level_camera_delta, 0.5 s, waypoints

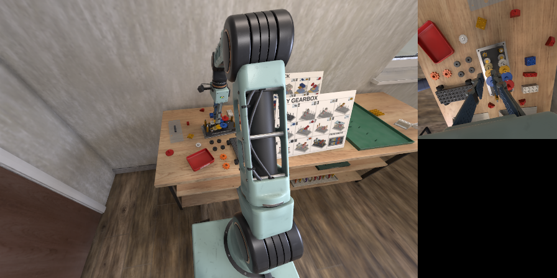R 43 479 586, -1 100 0, -26 0 97, 22. Base. Head -8 48. Camera 605, 0 74 67, 100 0 0

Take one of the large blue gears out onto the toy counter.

R541526517500500500500 E501499
